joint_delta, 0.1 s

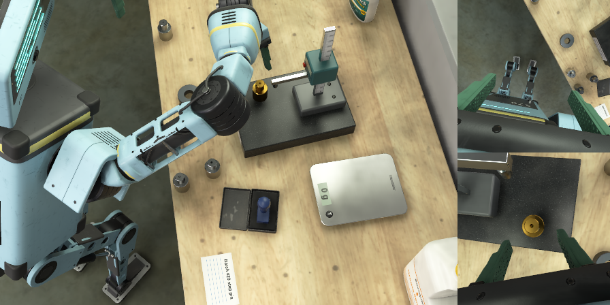R joints -27 144 50 85 -72 96 -32, 541 -347 131, -14 -35 -92, -93 37 0, 68. L joints 160 -2 -75 66 -53 115 -97, 362 -56 399, 0 0 -100, 0 -100 0, 110. Torso joints 398. Camera -136 -826 1429, 32 28 -91, 59 -81 -4

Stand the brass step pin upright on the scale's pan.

R499492495510495493502500 L500499500499500500500500
